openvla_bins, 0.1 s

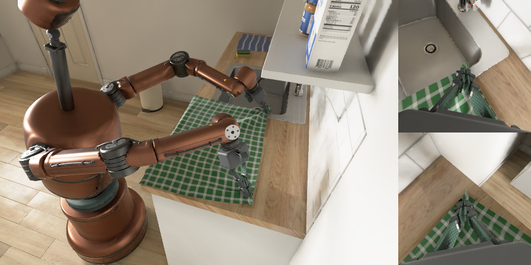R 173 214 915, 34 90 28, -77 43 -47, 2. L 338 -125 1283, 52 44 74, 44 60 -67, 2. Camera 1721, -1 -74 -67

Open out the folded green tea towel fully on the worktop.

131 129 128 128 128 128 0 132 129 128 128 128 128 8
